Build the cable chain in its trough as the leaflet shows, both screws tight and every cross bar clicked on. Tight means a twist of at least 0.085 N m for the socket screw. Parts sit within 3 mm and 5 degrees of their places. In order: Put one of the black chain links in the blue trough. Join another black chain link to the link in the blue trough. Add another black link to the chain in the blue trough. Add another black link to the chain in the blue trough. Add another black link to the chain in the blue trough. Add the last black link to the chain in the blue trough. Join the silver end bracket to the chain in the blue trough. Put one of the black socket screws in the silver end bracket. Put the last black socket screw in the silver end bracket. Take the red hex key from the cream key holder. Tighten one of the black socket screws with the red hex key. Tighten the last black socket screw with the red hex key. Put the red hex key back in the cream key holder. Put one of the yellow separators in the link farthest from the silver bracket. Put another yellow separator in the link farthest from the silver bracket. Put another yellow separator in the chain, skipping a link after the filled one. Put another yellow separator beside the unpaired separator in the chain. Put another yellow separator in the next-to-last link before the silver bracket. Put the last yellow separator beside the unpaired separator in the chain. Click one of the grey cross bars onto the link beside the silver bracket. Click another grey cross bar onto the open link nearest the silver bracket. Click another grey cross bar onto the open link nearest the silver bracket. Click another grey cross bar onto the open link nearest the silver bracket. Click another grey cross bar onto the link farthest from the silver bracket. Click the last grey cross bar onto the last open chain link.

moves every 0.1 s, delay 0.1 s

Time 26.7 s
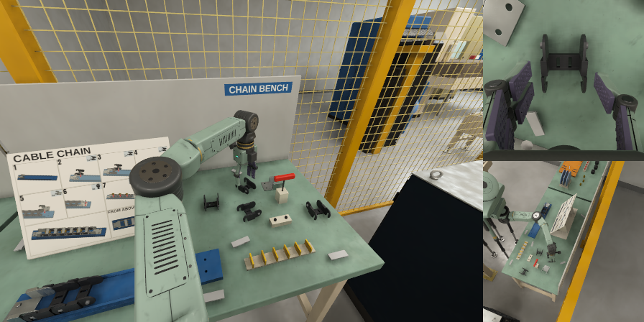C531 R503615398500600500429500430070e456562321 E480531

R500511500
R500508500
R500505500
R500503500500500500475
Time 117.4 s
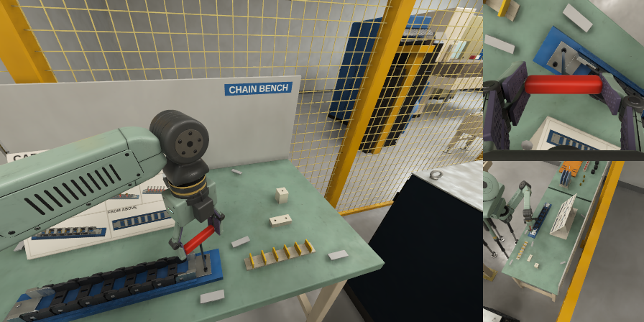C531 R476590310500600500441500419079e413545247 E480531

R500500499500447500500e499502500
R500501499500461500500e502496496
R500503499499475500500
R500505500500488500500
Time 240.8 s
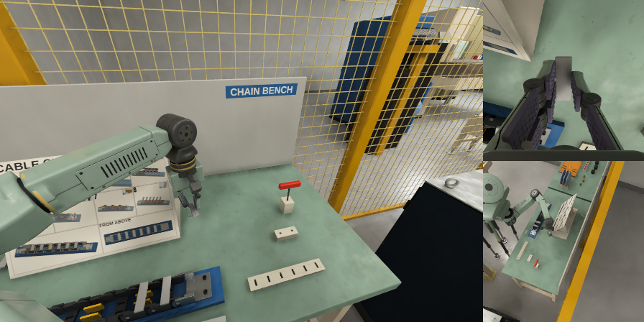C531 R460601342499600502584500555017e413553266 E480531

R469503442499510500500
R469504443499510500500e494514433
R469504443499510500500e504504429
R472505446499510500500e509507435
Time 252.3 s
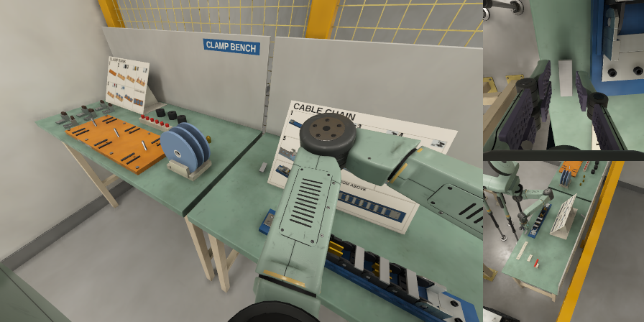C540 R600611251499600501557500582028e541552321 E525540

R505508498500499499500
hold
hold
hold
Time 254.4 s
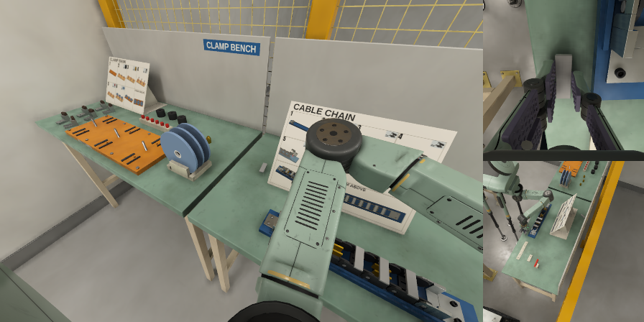C540 R602617250501600500555500584017e544554321 E525540

R500496500
R500488500
R495480505500505500500
R487473513500513500500
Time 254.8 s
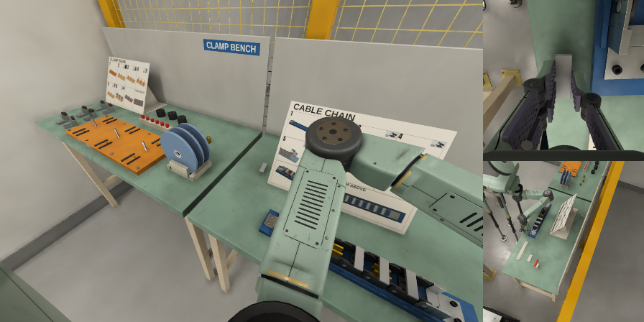C540 R602614251501600500556500583017e544553320 E525540

R476470523500523500500
R466469533500533501500
R460474541500539501500
R459481547501542501500e437508514
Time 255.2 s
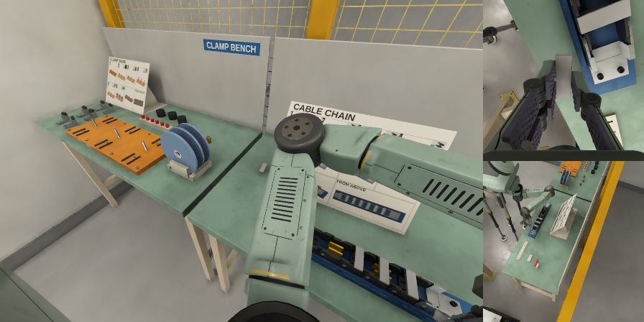C540 R590601262501600499583499556017e531554326 E525540

R459491550501544501500e429501507
R459499549501544501500e427500500
R461505546501542501500e429499494
R462509541501539501500e434497488
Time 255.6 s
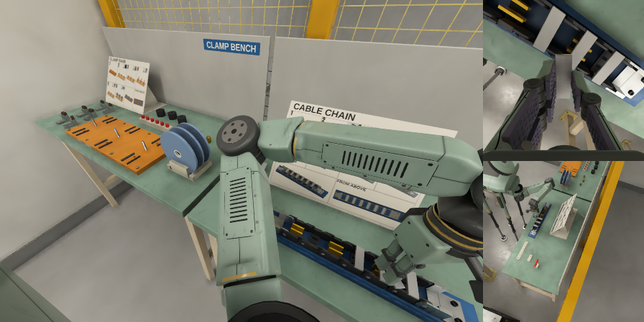C540 R573598283501600499600499495017e501557330 E525540

R468511534501533501500e446502488
R476512526501525501500e461503489
R485512519501516501500e474500491
R493512508500507500500e488499494
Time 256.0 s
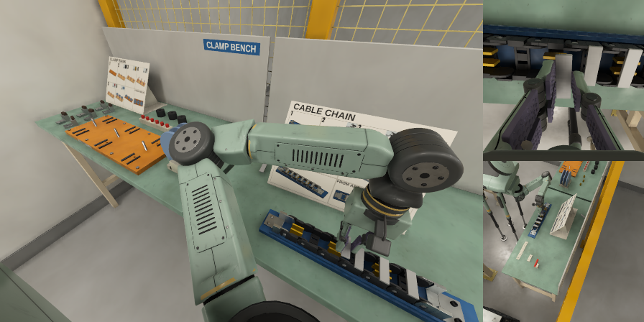C540 R560603296500600500588500452017e477558325 E525540

R498509501500502500500e496502499
R500504500
hold
hold
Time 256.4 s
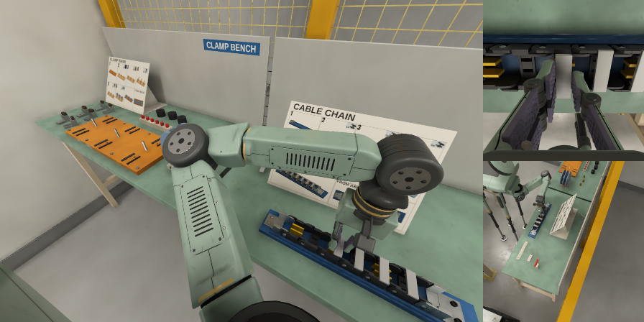C540 R559606298500600500586500449017e474559324 E525540

hold
R500501500
R499503501
R499504501
R500505500
R500506500
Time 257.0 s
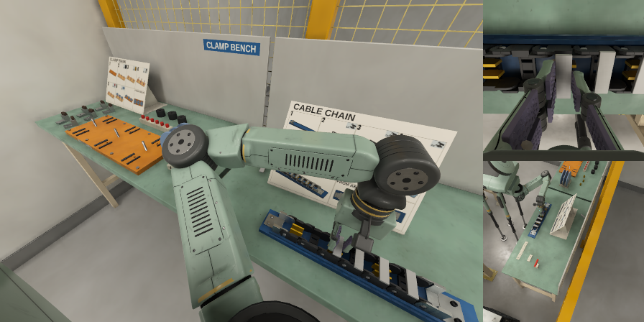C540 R559607298500600500586500449017e473560324 E525540

R500506500
R500507500
R500508500
R500509500
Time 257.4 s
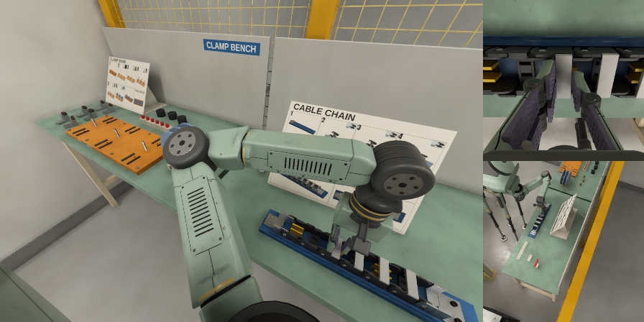C540 R559609298500600500586500449017e473561324 E525540

R500509500
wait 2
R500505500
R500502500
R500499500
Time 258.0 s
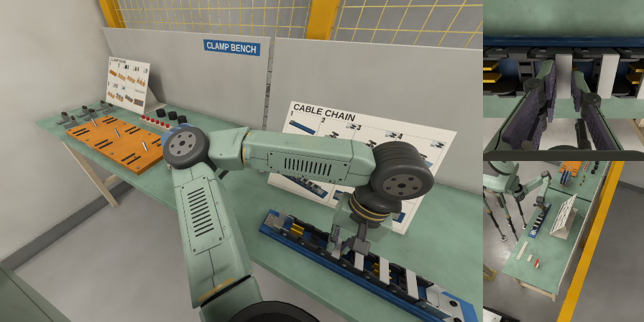C540 R559609298500600500586500449017e473561324 E525540

R500498500
R500498500
hold
hold
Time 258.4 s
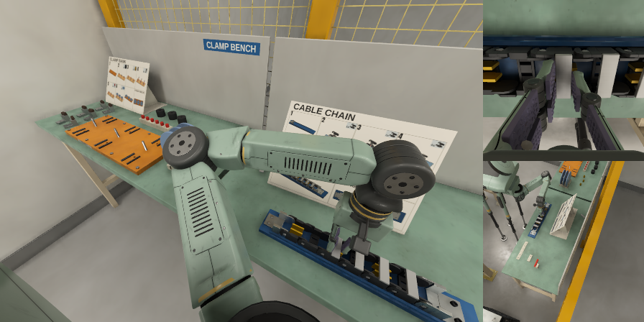C540 R559608298500600500586500449017e473560324 E525540

hold
R500501500500500500510
R500501500500500500505
hold
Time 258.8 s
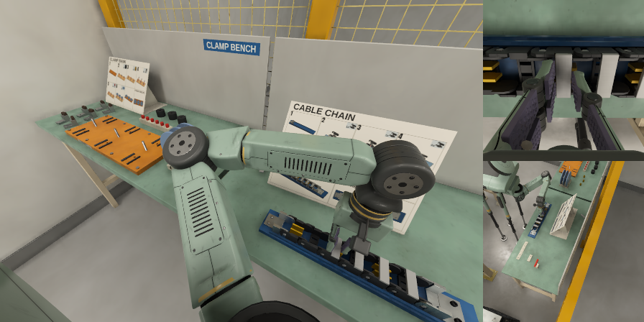C540 R559609298500600500586500449021e473561324 E525540

hold
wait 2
R500493500
R499485502
R492484515500499500500
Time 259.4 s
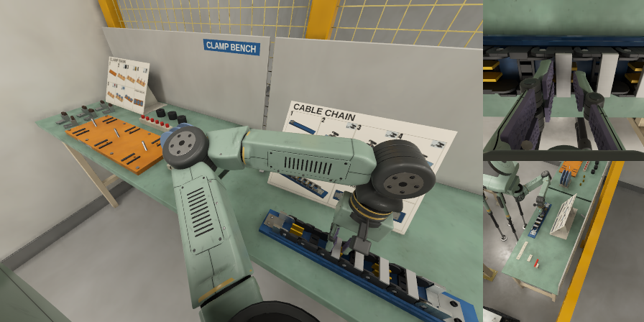C540 R559607298500600500586500449022e473560324 E525540

R484487531500498500503e475498488
R475489544499498499500e465495480
R470491551e463492476
R467493554500498500500e468498479
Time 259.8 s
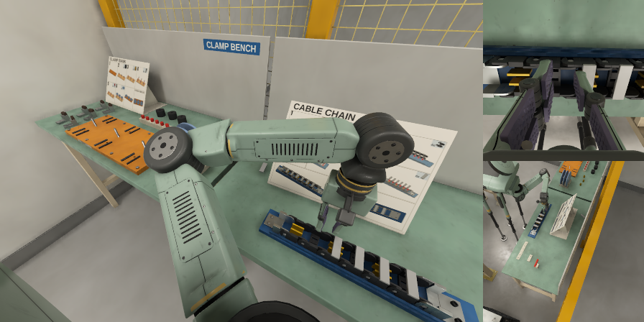C540 R553601310501600499587499451025e464558319 E525540

R466495555500497500500e473492478
R466497554501497499500e479494481
R464499554501497500500e483502487
R462502552500498500503e486508491
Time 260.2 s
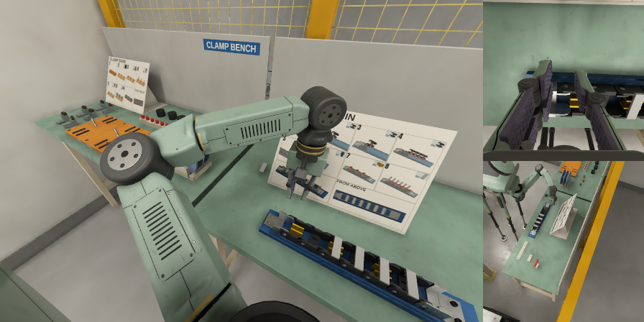C540 R536598336502600498589497454025e450557309 E525540

R460505552501498500500
R460507551501498500500
R466509552501498500500
R481514554501498500500
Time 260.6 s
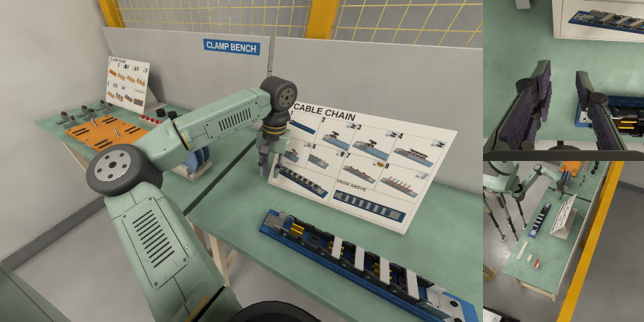C540 R519601359503600497590496457028e447562307 E525540

R497519553501497500500
R513522544501497500500
R522522530501498500500
R518519514
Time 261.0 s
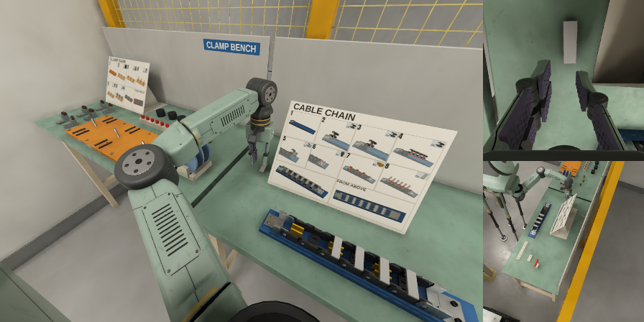C540 R517607377504600497592495460028e455565314 E525540

R509516505
R503509501
hold
hold
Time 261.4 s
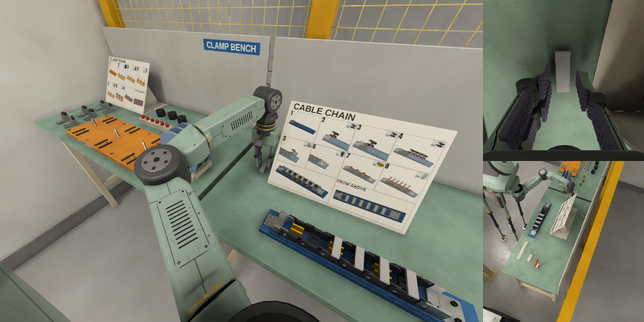C540 R522614381504600498592496461028e458568318 E525540

hold
R500503500500499500500
R499505500
R499507500
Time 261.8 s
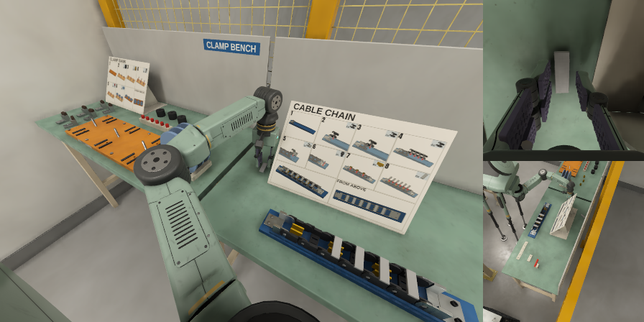C540 R522614381504600498592496462028e458569317 E525540

R500507500
R500506500
R500504500
hold
